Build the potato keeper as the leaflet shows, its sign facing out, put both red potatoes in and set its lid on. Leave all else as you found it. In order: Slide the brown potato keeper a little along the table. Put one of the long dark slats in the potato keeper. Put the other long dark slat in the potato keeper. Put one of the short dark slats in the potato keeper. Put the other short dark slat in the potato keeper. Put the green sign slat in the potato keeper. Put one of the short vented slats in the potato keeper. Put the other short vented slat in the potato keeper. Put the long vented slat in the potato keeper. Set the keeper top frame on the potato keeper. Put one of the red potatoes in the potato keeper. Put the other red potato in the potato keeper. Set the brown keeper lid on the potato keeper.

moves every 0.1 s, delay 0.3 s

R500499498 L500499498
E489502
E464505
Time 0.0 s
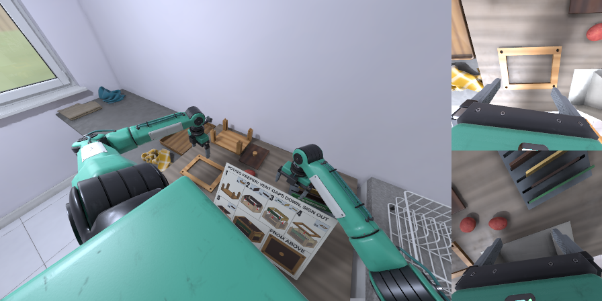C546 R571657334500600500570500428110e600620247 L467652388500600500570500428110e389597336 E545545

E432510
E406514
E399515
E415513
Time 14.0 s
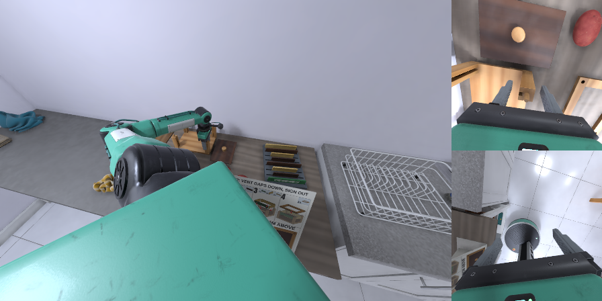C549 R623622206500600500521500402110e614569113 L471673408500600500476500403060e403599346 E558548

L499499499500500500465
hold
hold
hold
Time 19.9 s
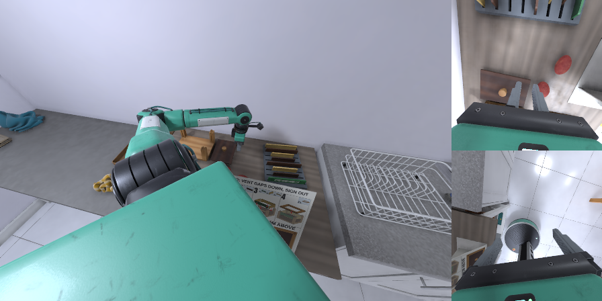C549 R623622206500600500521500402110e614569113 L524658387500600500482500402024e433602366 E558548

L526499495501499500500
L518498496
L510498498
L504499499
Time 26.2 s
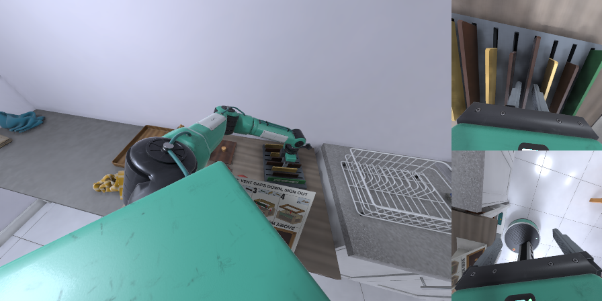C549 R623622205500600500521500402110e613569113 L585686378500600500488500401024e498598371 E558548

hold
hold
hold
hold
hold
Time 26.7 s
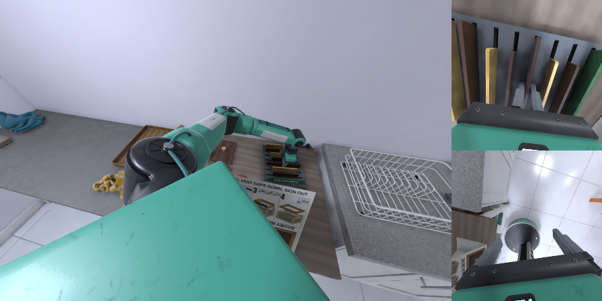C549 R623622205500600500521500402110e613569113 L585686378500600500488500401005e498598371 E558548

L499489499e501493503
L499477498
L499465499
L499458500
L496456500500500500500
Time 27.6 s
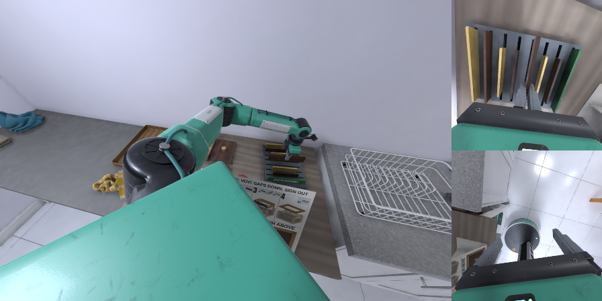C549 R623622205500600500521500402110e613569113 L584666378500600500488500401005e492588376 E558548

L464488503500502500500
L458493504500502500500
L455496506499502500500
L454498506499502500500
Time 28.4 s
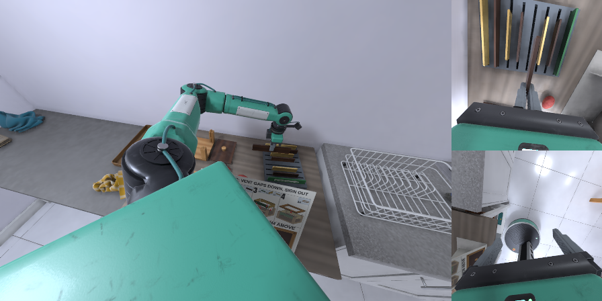C549 R623622205500600500521500402110e613569113 L556654381501600500484500401005e461579380 E558548

L454496503500502500500
L454498505
L454499505500502500500
L453499504
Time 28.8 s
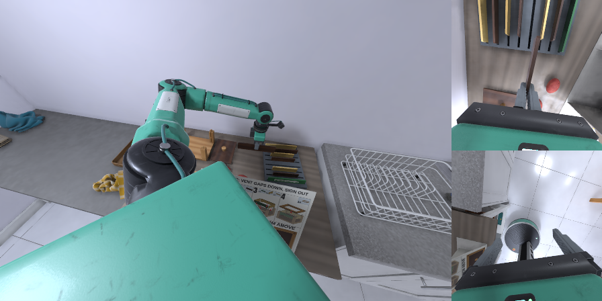C549 R623622205500600500521500402110e614569113 L538653383500600500482501402005e447575378 E558548

L452497503500502500500
L451498504500502500500
L452499505500502500500
L452500506500502501500
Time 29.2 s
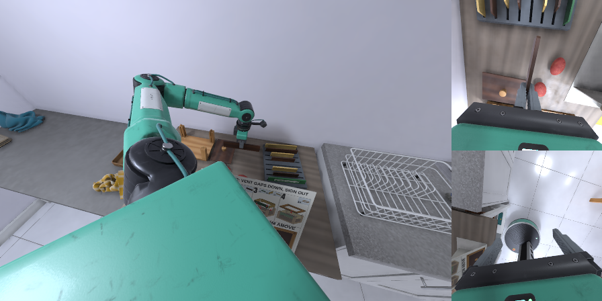C549 R623622206500600500521500402110e614569113 L516652386501600501479501402005e426566371 E558548

L453500508
L455500508500501500500
L455499508e476486480
L455499509
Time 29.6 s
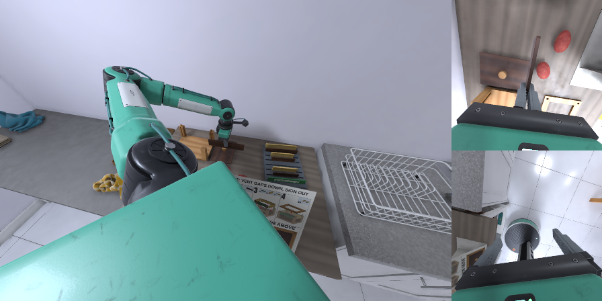C549 R623622206500600500521500402110e614569113 L496652388500600501476501403005e412558363 E558548

L456500509
L455501509
L454501510
L454501511e485491483
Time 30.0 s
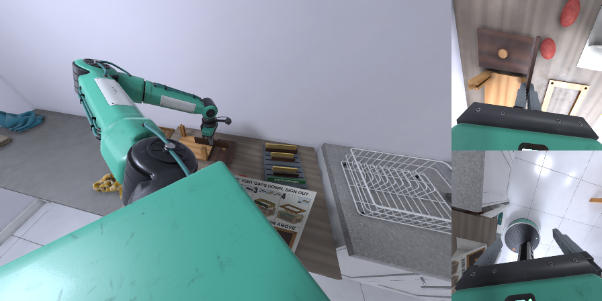C549 R623622206500600500521500402110e614569113 L476652393501600500475501403005e403551355 E558548

L456501510
L460501509
L465502508
L474500506
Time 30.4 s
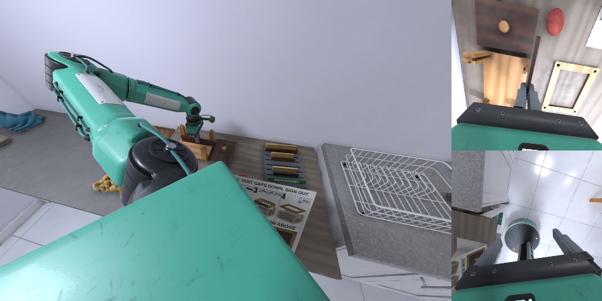C549 R623622206500600500521500402110e614569113 L457654398501600500475501403005e396547347 E558548

L482499503
L490499501
hold
hold
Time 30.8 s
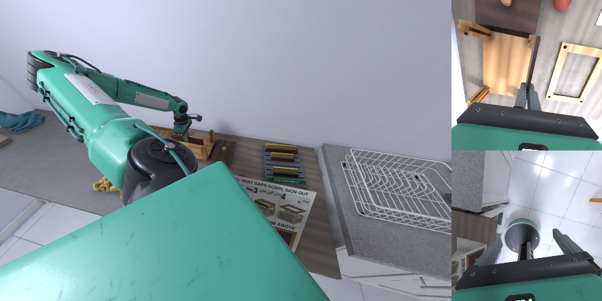C549 R623622206500600500521500402110e614569113 L444655401501600500475501403005e394545344 E558548

hold
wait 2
L501498498
hold
hold
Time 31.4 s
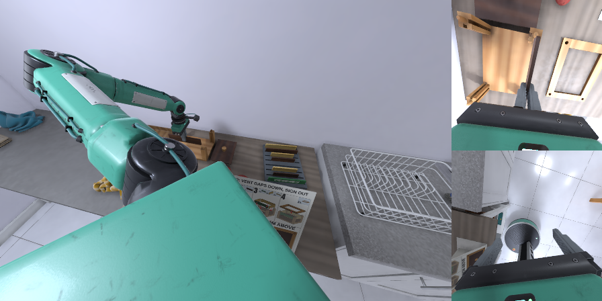C549 R623622206500600500521500402110e614569113 L442655401500600500475501403005e394544344 E558548

hold
L500501499
L500503498500501500500
L501505498499501500500
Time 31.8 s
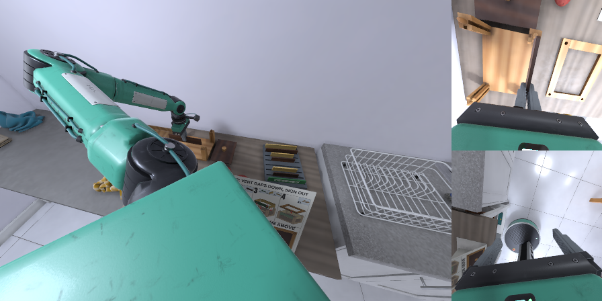C549 R623622206500600500521500402110e614569113 L443655401500600500475501403005e394544344 E558548

L501506498
L500507499
L500507499
L499505499
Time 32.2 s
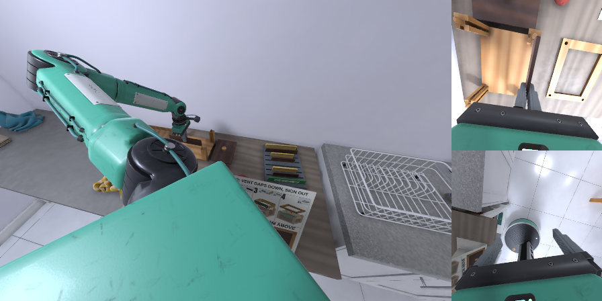C549 R623622206500600500521500402110e614569113 L443657401500600500474500403005e394545344 E558548

L499502499
hold
hold
L499500499
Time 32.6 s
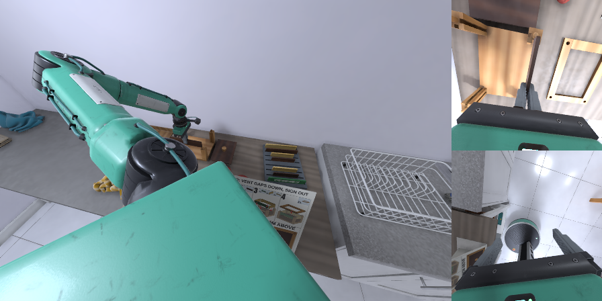C549 R623622206500600500521500402110e614569113 L443660401500600499475500403005e396546346 E558548

hold
L499501500
L499501500
hold
hold
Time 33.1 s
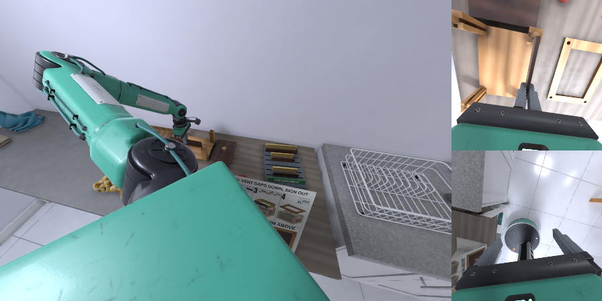C549 R623622206500600500521500402110e614569113 L443660401500600500475500403005e396546347 E558548

hold
L500499499501500500500
L500500499
hold
L499501499
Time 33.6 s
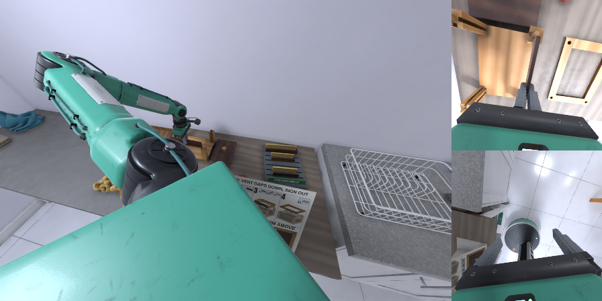C549 R623622206500600500521500402110e614569113 L443661401500600500475500403005e396546347 E558548

L499502499
L500502499
L500502499
L500503499
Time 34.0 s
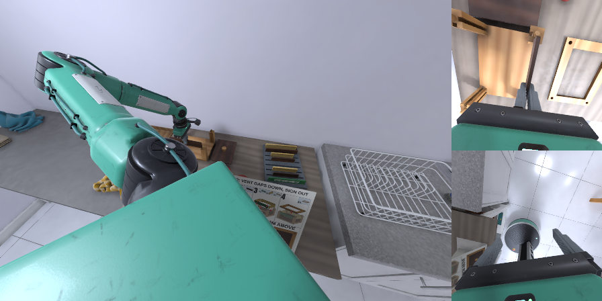C549 R623622206500600500521500402110e614569113 L443662401500600500475500403005e396546347 E558548

hold
hold
hold
L500502499
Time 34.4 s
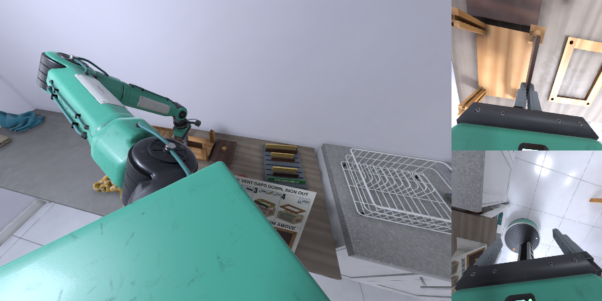C549 R623622206500600500521500402110e614569113 L443663401500600500474500403005e397547348 E558548

L500506499
L500511499
L500515499500500501500
L499517499e506509508
L499516498
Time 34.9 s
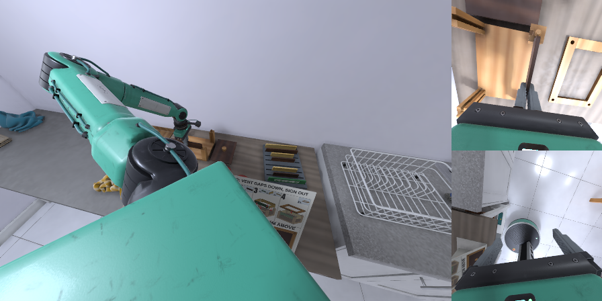C549 R623622206500600500521500402110e614569113 L443665402500600500474500403005e398548349 E558548

L500516498
L500516499
L500516500
L500516499
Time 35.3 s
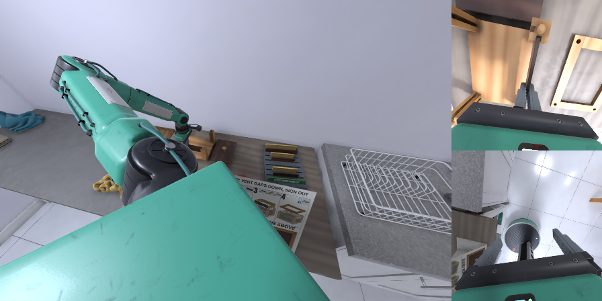C549 R623622206500600500521500402110e614569113 L443673401499600500474500403005e401551353 E558548

L500514499
L500511499
L500508499
L500506498
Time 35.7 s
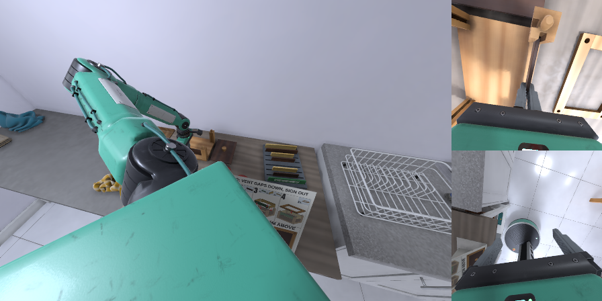C549 R623622206500600500521500402110e614569113 L443680401499600500475500403005e404554356 E558548

hold
hold
L500502499
L500504499
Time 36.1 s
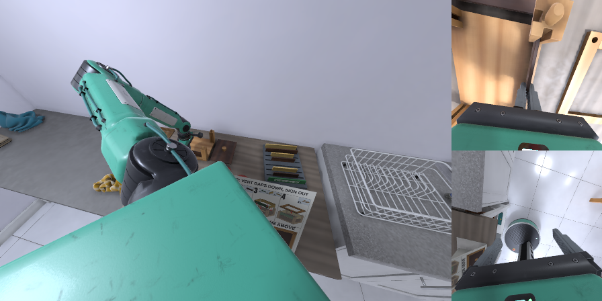C549 R623622206500600500521500402110e614569113 L443684402500600500474500403005e406555358 E558548

hold
hold
hold
L499504499499500500519
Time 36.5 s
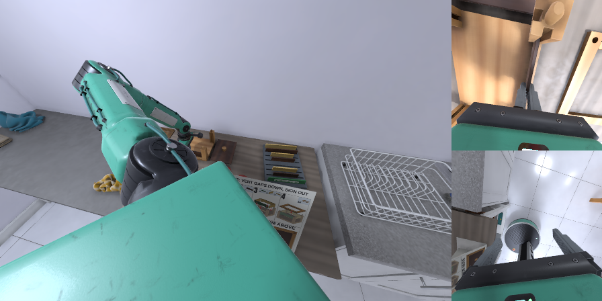C549 R623622206500600500521500402110e614569114 L443684402500600500475500403005e406555359 E558548

hold
hold
hold
hold
hold
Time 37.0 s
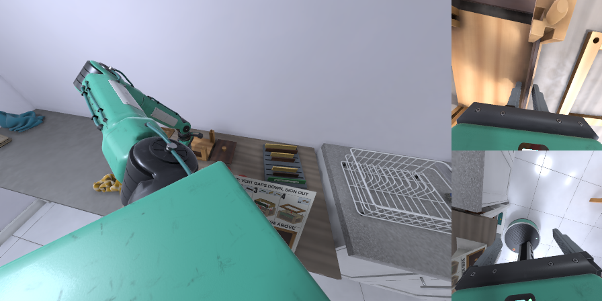C549 R623622206500600500521500402110e614569113 L443685402500600499475499403024e407556358 E558548

hold
hold
L500489499
L501478499
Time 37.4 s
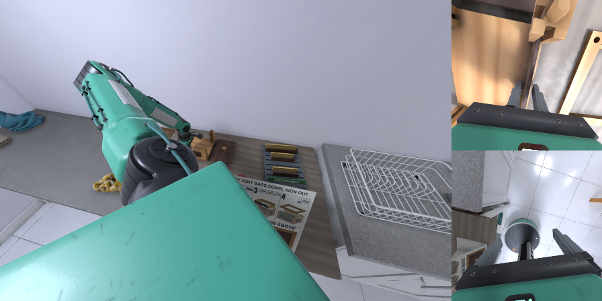C549 R623622206500600500521500402110e614569113 L443685402500600500475499403024e407556359 E558548

L500466499
L500458498e481487480
L500455499
L502457500
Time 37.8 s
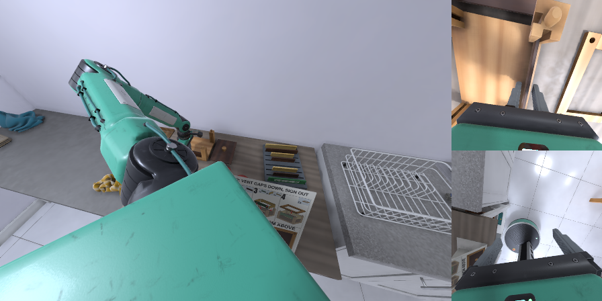C549 R623622206500600500521500402110e614569113 L443679401500600499475499403024e403552354 E558548

L513466500
L525478500500499500500
L537489501
L543495502500499500500
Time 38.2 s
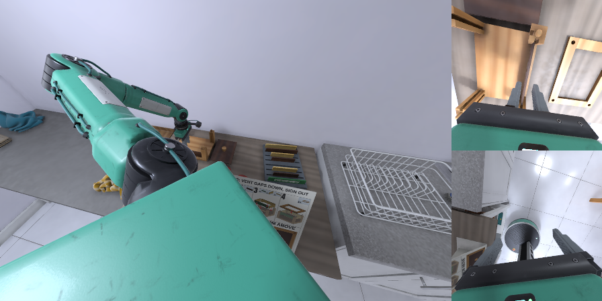C549 R623622206500600500521500402110e614569113 L444661402500600500475500403024e397547347 E558548

L546498501500498500500
L546499500
L545499501500499500500
L546499502501498500500
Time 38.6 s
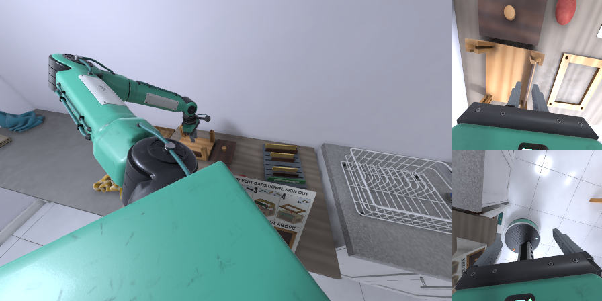C549 R623622206500600500521500402110e614569113 L460656403499600500476500403024e402551354 E558548

L547500502
L547501501500499499500
L546500501500499499500
L547499502500498500500
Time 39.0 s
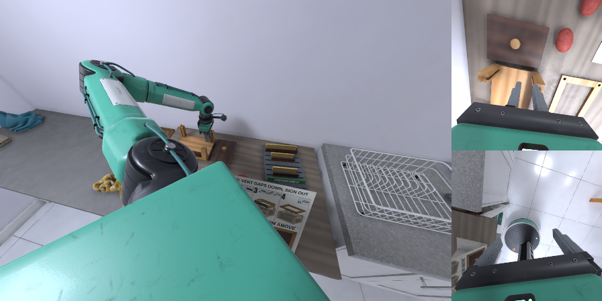C549 R623622206500600500521500402110e614569113 L478656403499600500479500402024e409556360 E558548

L546500502
L546501502501499500500
L545501502501499499500e535514516
L545500502500498499500
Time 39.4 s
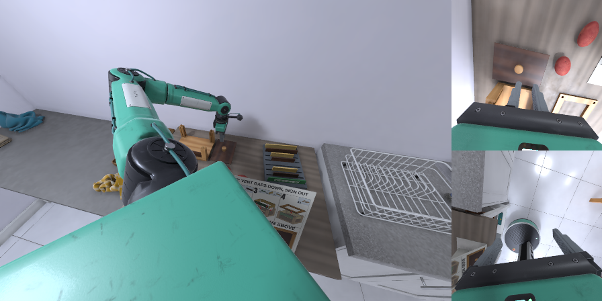C549 R623622206500600500521500402110e614569113 L501657404499600500481500402024e424566371 E558548

L546498502
L546500501500499500500
L546499501501499500500
L546499502501498500500
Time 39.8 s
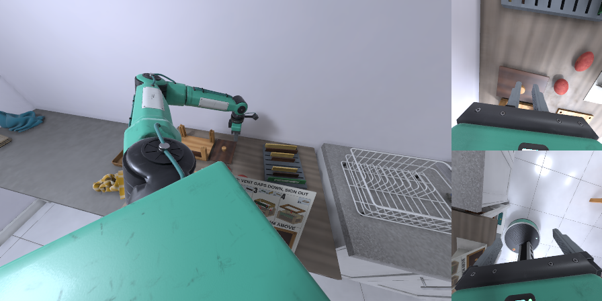C549 R623622206500600500521500402110e614569113 L520657406500600500483500401024e440571377 E558548

L544498502
L544497502
L545498501500499499500
L546499501501498499500
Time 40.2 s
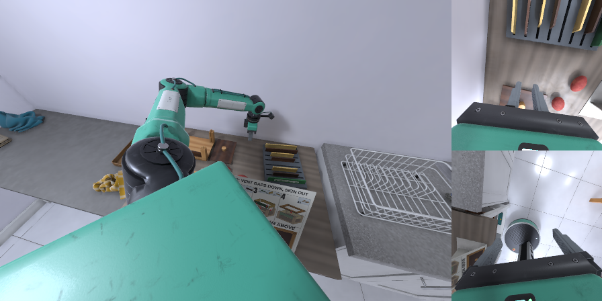C549 R623622205500600500521500402110e614569113 L540657407499600500485500401024e457577380 E558548

L545501501501498500500e548506498
L544503500
L543508497500499500500
L540515495
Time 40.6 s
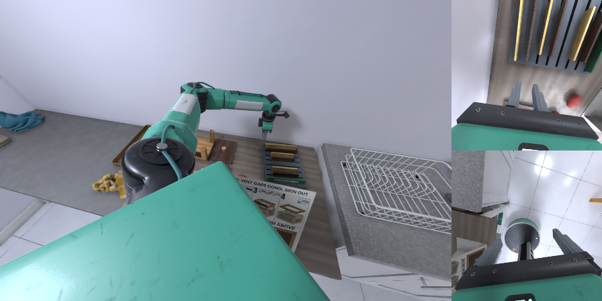C549 R623622205500600500521500402110e614569113 L558657408500600500487500401024e471580380 E558548

L536523493
L532528492501500499500
L523529494
L513526497
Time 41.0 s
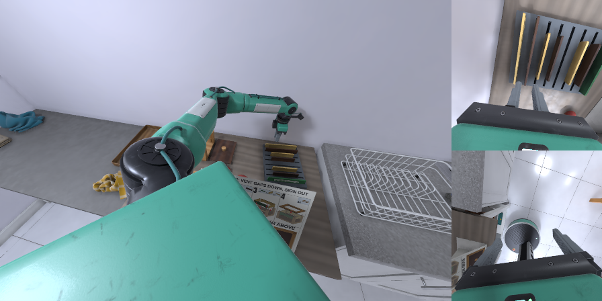C549 R623622205500600500521500402110e613569113 L578662407499600500488500401024e495585376 E558548

L504522499
L499517499
L498510499
hold
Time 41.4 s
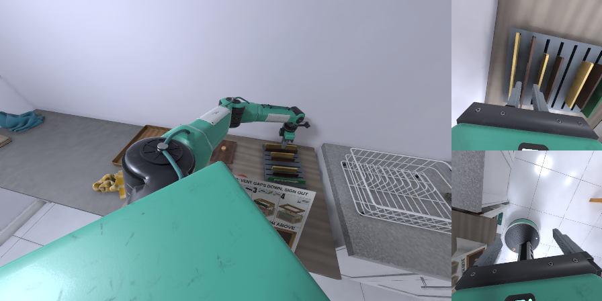C549 R623622205500600500521500402110e613569113 L587674405500600500488500401024e505592370 E558548

L499499500
hold
hold
hold
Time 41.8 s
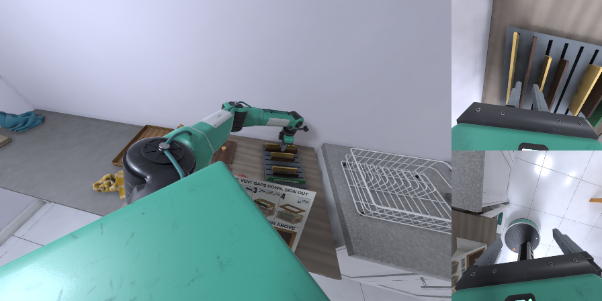C549 R623622205500600500521500402110e613569113 L588678405500600500488500401024e506593370 E558548

hold
L498499500
hold
L498499499
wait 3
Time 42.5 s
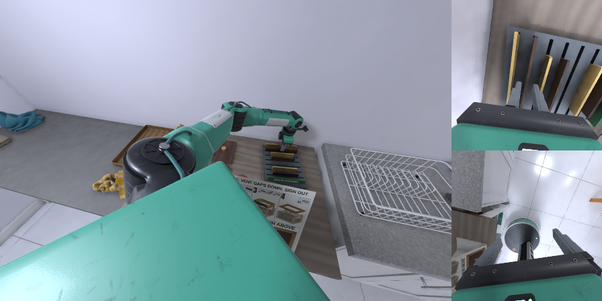C549 R623622205500600500521500402110e613569113 L587678405500600500488500401024e505593370 E558548

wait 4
L499505500e508501496
L500512500
L500514500
L500514500
L499508500
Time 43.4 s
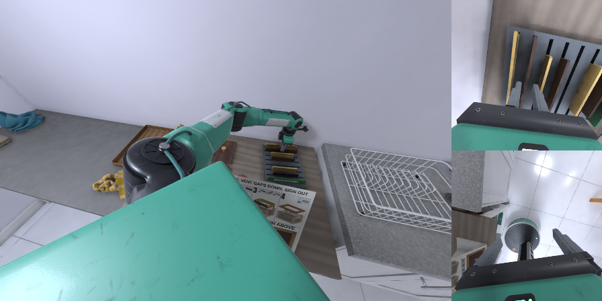C549 R623622205500600500521500402110e613569113 L587680405500600500488500401024e507594369 E558548

hold
hold
hold
L500499500500500500476
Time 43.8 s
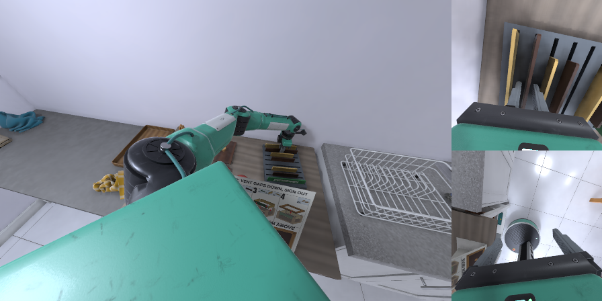C549 R623622205500600500521500402110e613569112 L587686405500600500488500401024e508596367 E558548

hold
L499498499
hold
hold
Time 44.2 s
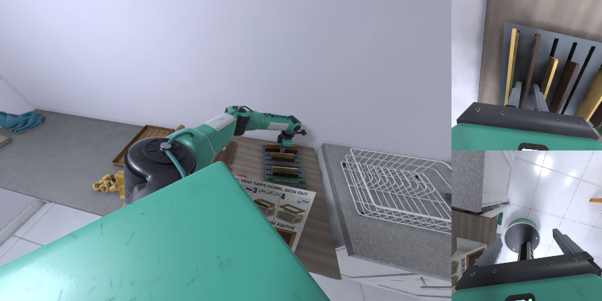C549 R623622205500600500521500402110e613569113 L588685405500600500488500401017e509596367 E558548

L499499499
hold
hold
L499489499
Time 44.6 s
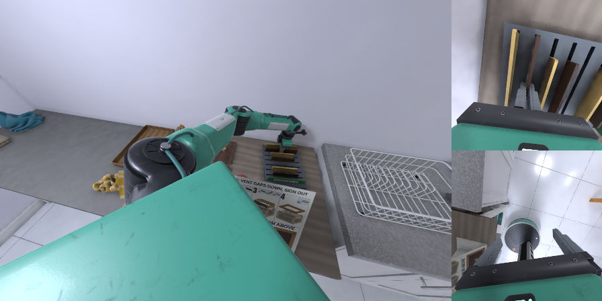C549 R623622205500600500521500402110e613569113 L588685405500600500488500401005e509596367 E558548

L498477498
L496465498
L492459499
L484459503e479479514
L474464506
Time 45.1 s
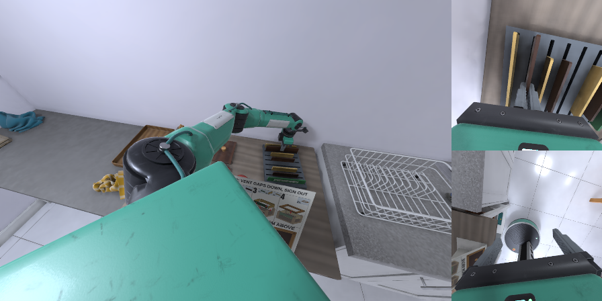C549 R623622205500600500521500402110e613569112 L587677404500600501488501401005e505592370 E558548

L468468508
L465469509
L463472509
L462476509
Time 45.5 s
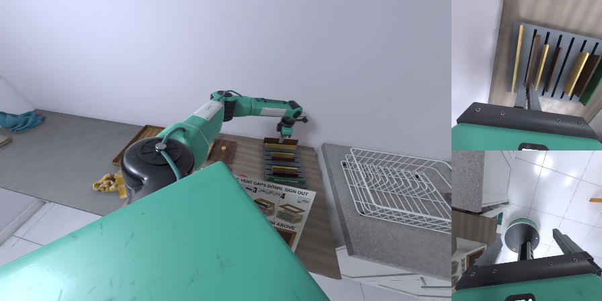C549 R623622205500600500521500402110e613569113 L580662406500600501488501401005e496585376 E558548

L459481510499501500500
L456486510e463488503
L453493510500502500500
L453497511500502500500
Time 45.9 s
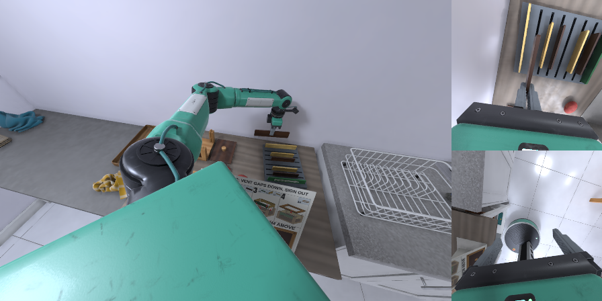C549 R623622205500600500521500402110e613569113 L562651411500600500488500401005e475578380 E558548

L453499511500502500500
L454499511
L454499511500501500500
L454499511499502500500
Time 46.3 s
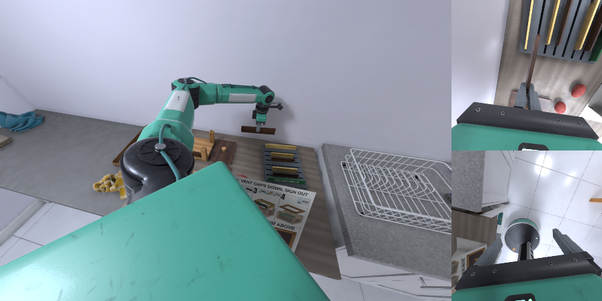C549 R623623205500600500521500402110e614569112 L542650416501600500485500401005e458575380 E558548

L453499511
L453499511500502501500
L454499510
L455499510500502500500
